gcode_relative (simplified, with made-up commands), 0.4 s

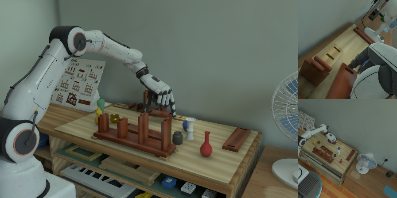R 750 -93 59, 1 -2 -100, 14 -99 2, 86, tips 21 -7 178, 22 137 180, 9 64 89, -14 61 80, -31 59 72. Base. Camera -319 -694 475, 82 51 -28, 53 -85 0

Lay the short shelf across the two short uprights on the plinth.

G91 G1 X-10.0 Y5.2 Z18.5 A0.0 B0.0 C0.0 S71.5
